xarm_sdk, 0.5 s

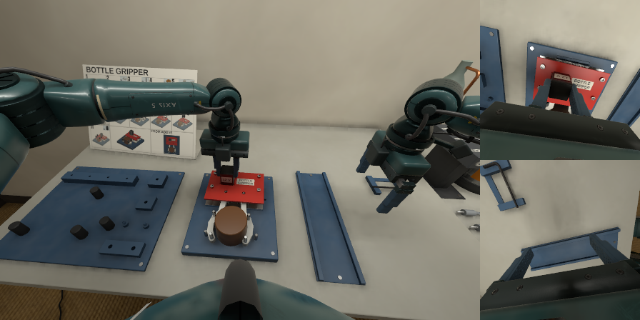R 400 -310 937, 0 0 -100, -100 9 0, 110. L 472 35 913, 0 0 -100, -10 -100 0, 35. Base. Head 0 42. Camera 113 0 1278, 74 0 -67, 0 -100 0
right.set_servo_cartesian([400.2, -310.2, 936.5, 179.9, 0.0, -95.3])
right.set_gripper_position(850)
left.set_servo_cartesian([471.8, 34.6, 912.8, 180.0, -0.2, -5.5])
left.set_gripper_position(272)
base.move(0.0, 0.0, 0.0)
head.move(0.1, 42.0)

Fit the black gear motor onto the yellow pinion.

right.set_servo_cartesian([400.4, -310.2, 936.7, 179.9, 0.0, -95.3])
left.set_servo_cartesian([471.9, 34.6, 913.7, 179.9, 0.0, -5.5])
left.set_gripper_position(3)
base.move(0.0, 0.1, 0.0)
head.move(-0.1, 42.0)
